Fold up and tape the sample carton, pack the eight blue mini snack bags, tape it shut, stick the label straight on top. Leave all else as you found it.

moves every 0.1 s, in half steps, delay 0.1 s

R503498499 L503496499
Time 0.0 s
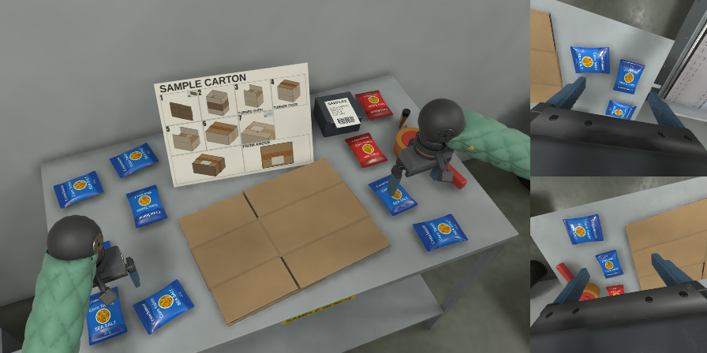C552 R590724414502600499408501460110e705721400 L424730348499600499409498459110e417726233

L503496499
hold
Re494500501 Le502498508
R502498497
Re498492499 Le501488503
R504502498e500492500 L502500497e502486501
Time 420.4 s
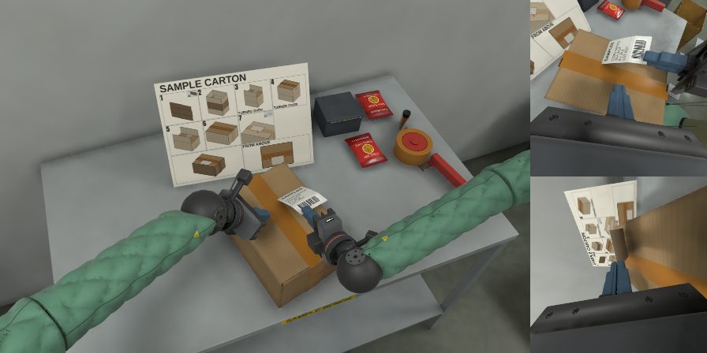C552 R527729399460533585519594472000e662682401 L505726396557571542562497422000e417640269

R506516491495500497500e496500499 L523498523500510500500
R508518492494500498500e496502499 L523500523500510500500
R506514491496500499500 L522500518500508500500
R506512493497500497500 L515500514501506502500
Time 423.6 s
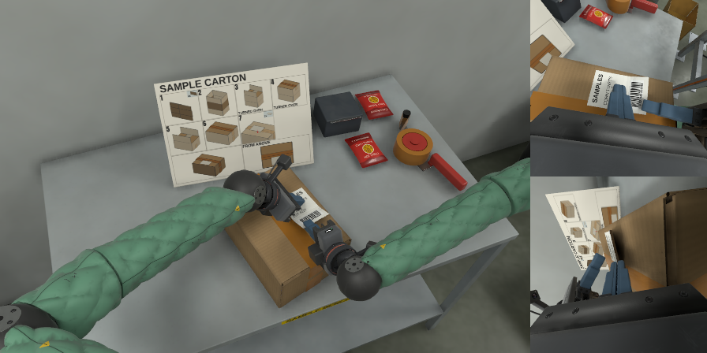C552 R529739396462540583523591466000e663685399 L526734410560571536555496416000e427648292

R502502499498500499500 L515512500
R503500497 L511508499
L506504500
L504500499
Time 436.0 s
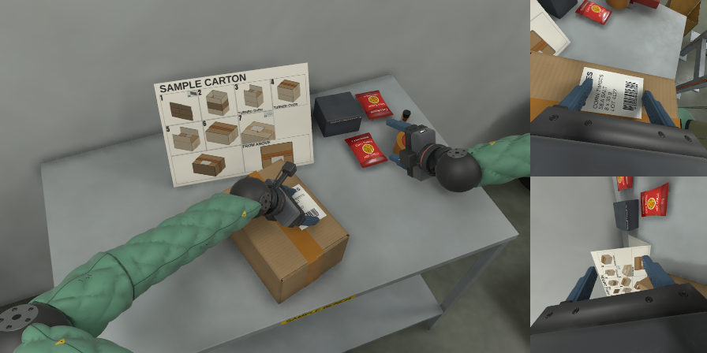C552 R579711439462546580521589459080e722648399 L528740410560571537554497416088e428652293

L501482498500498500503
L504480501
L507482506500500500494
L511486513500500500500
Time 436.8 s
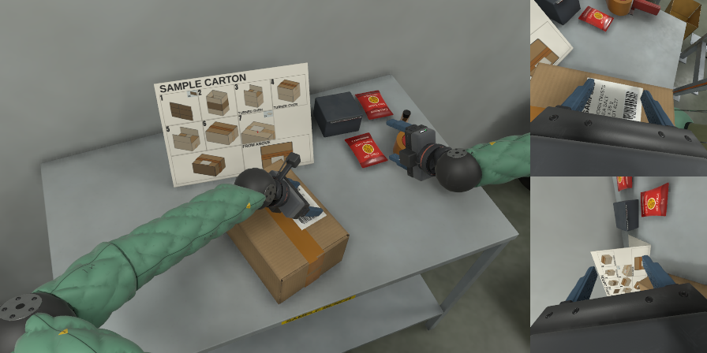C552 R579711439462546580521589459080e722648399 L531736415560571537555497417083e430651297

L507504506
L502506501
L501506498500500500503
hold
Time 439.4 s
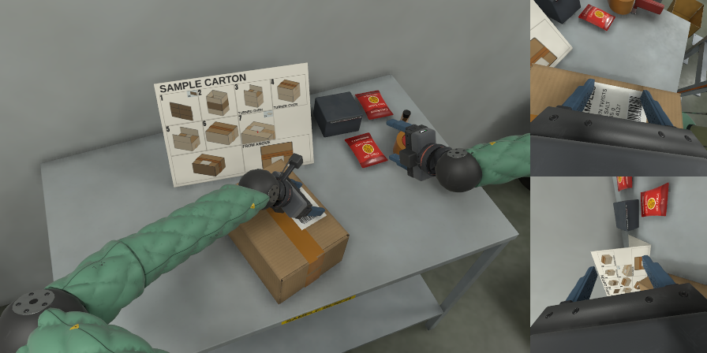C552 R579711438462546580521589459080e722648399 L532740416560571538556497417082e432653298

hold
hold
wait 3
L499504496
L499498496
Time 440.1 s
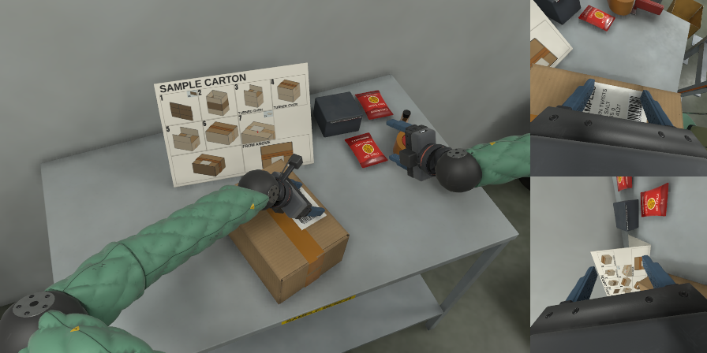C552 R579711439462546580521589459080e722648399 L532740416560570538556497417082e432654298

L499490498
L499484496
L492480490
L482484481
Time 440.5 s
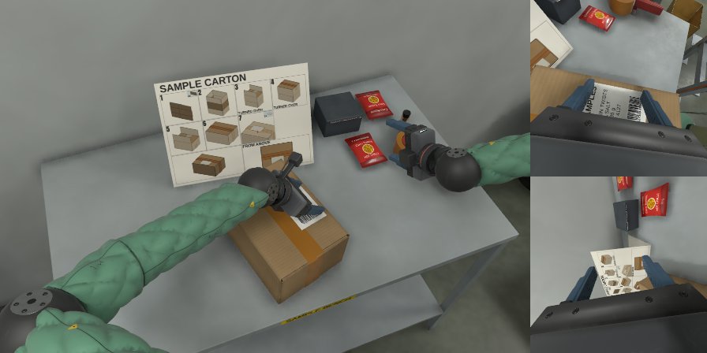C552 R579711439462546580521589459080e722648399 L531738416560571537556496417082e431652297

L475490479
L473494478
L473496478
L473496478
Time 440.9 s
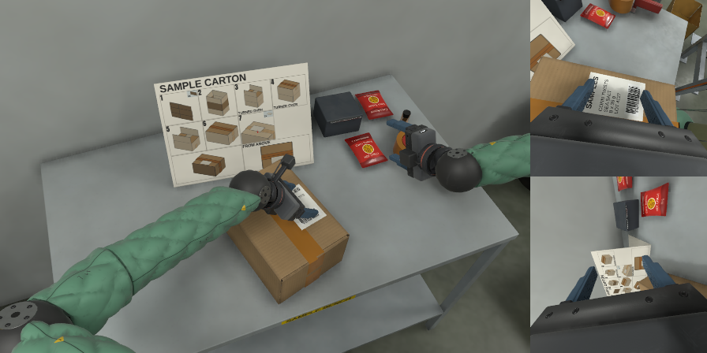C552 R579711439462546580521589459080e722648399 L526737412560571537556496417082e428651292

L480500482
L485504488
L492508492
L497508495
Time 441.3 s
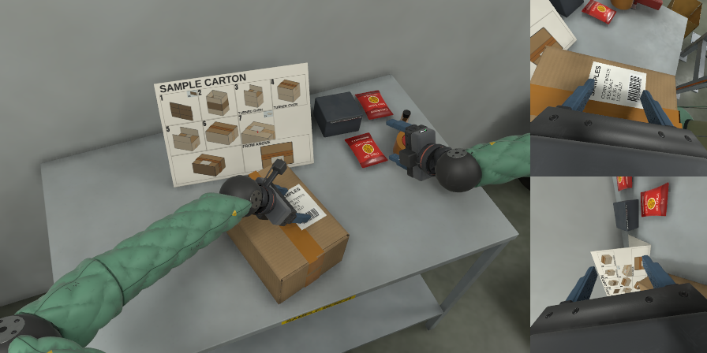C552 R579711439462546580521589459080e722648399 L522738409560571537556496417082e426652288

hold
hold
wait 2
L501498498
L501502498
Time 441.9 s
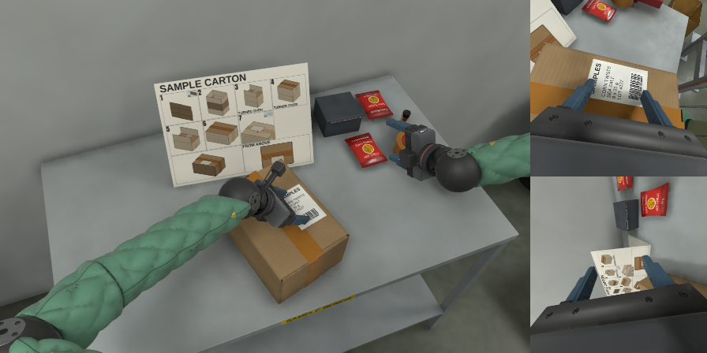C552 R579711439462546580521589459080e722648399 L522739409560571537556496417082e426652288

L501504496
L501504496
L501504498
L501506498
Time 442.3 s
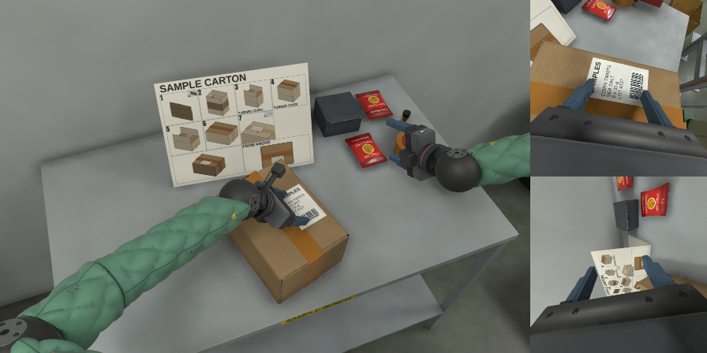C552 R579711439462546580521589459080e722648399 L522740409560571537556496417082e427653288

L501508498
hold
hold
L501506498
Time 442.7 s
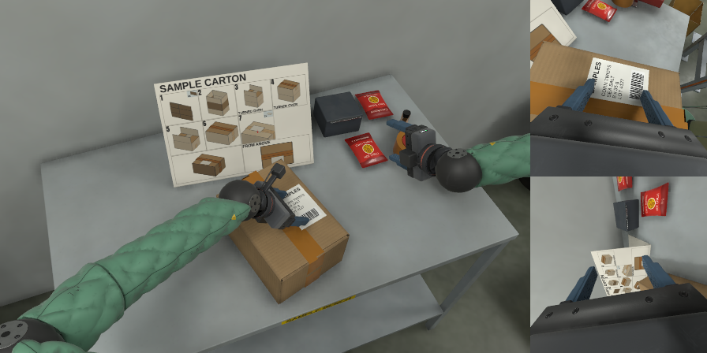C552 R579711439462546580521589459080e722648399 L522740409560571538556497417082e427653288

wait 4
L499496496
L496482493499500502505
L490464489
L485446488500500500503
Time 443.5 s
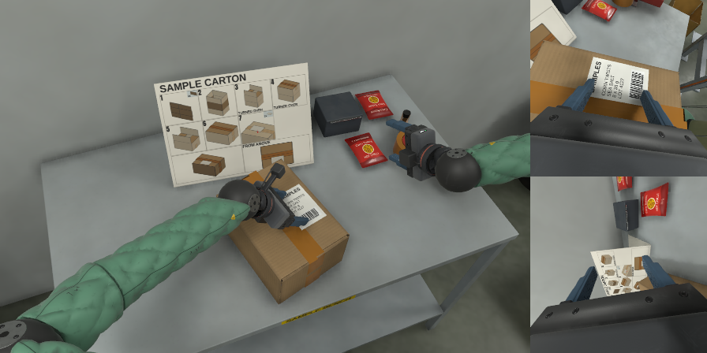C552 R579711439462546580521589459080e722648399 L522738409559571538556497417082e426651287

L467440491
L452444495500502500500
L434454505500504500500
L425462511500506500500
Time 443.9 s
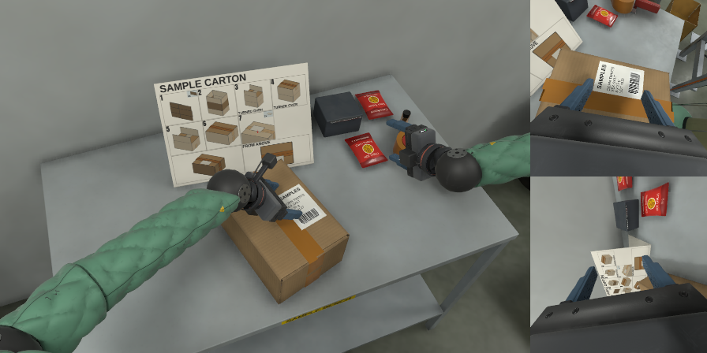C552 R579711438462546580521589459080e722648399 L514727408560571537555497417085e422646281

L422470514498506499500
L422476512500506500500e498498493
L427478511500506500505
L428478514500506500500
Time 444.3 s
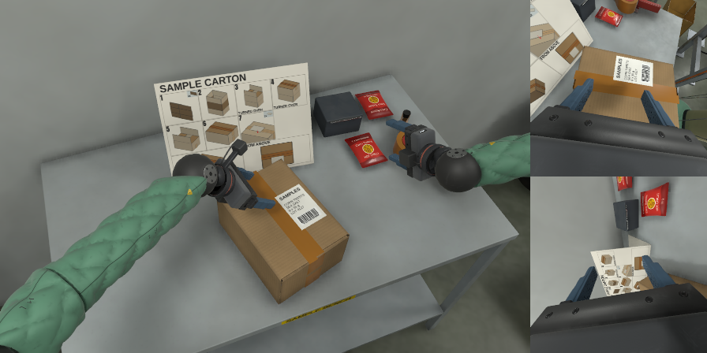C552 R579711439462546580521589459080e722647399 L498722411561571534552497414085e420645277

L426478515500504500500
L423480517500504500500
L421482516500506500500
L421482516500506500500
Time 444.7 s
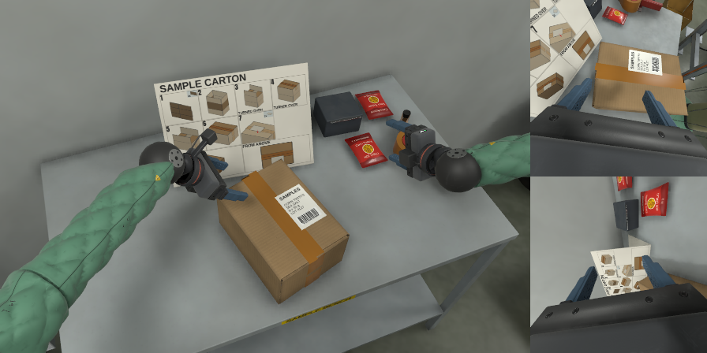C552 R579711438462546580521589459080e722647399 L482718414563571532549497413090e420645276

L423480517500506500500
L425480517499506502500
L427478518501506502500e510498532
L427480518502504501500e510498534
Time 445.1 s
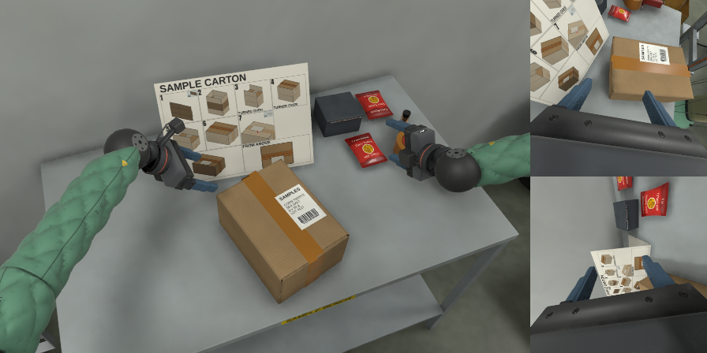C552 R579711439462546580521589459080e722647399 L466715418564571529544497411090e420644277

L436484516500504500500
L447488513500504500500
L461488508
L470492504499502502500
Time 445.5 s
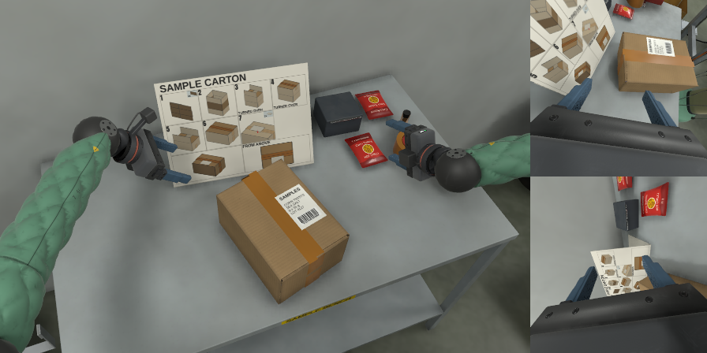C552 R579711439462546580521589459080e722648399 L453712422565571527542497409090e421644280

L485492502
L496494499
hold
hold
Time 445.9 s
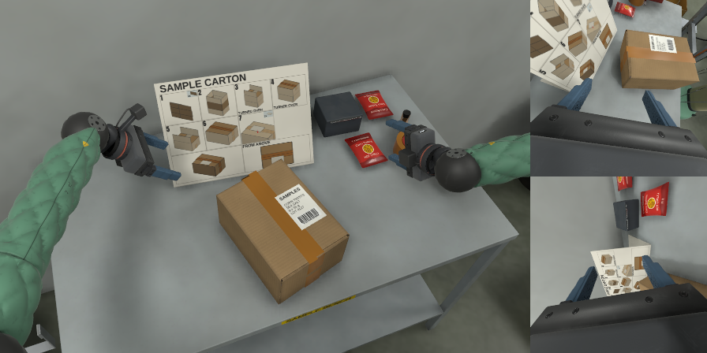C552 R579711439462546580521589459080e722648399 L450712422565571527541497409090e421643281

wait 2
L502498501
hold
L504496499
hold
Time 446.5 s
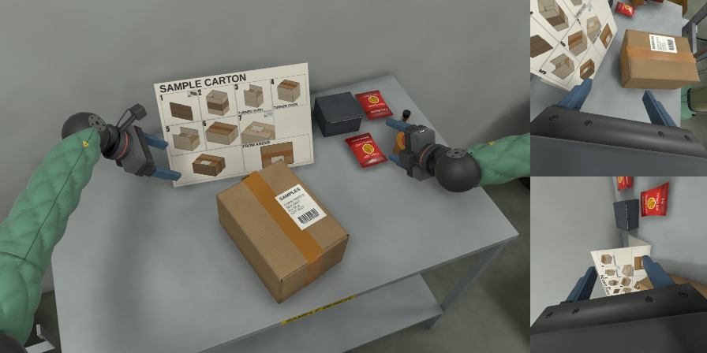C552 R579711439462546580521589459080e722648399 L450712422565571527541497409090e421643281

L502496499
hold
hold
hold
